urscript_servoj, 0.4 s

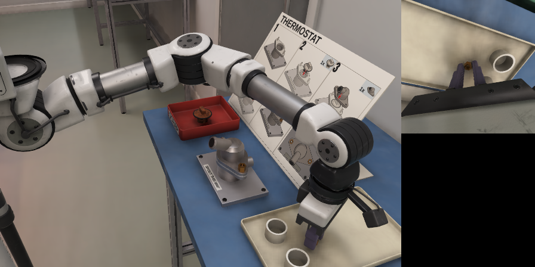R joints 7 103 95 81 77 87 -15, 638 -432 20, 0 1 -100, -95 -31 0, 21. Torso joints 558. Camera 231 -688 568, 42 69 -58, 86 -52 0
servoj([0.1167, 1.7933, 1.6604, 1.4196, 1.3386, 1.5233, -0.2640])
rq_move(207)
set_torso([0.558])

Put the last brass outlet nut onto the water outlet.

servoj([0.1170, 1.7922, 1.6606, 1.4183, 1.3390, 1.5222, -0.2626])
rq_move(255)
